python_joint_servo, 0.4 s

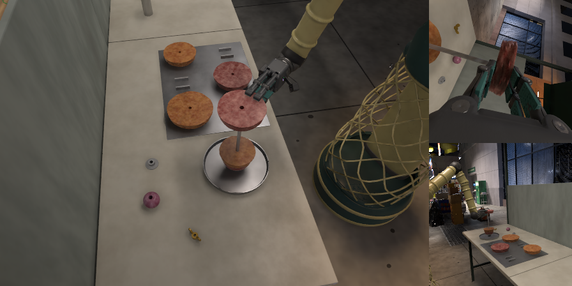R joints 128 -8 -8 120 -22 84 -76, 817 -160 316, 92 38 -5, 5 2 100, 30. Torso joints 713. Base. Camera 1226 327 966, -28 -50 -82, -87 49 0
arm.servo_j([2.233, -0.134, -0.146, 2.101, -0.385, 1.464, -1.332])
arm.gripper.move(0.030)
torso.move(0.713)
base.move(0.000, 0.000, 0.000)

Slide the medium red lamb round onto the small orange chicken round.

arm.servo_j([2.212, -0.132, -0.145, 2.092, -0.379, 1.483, -1.340])
arm.gripper.move(0.010)
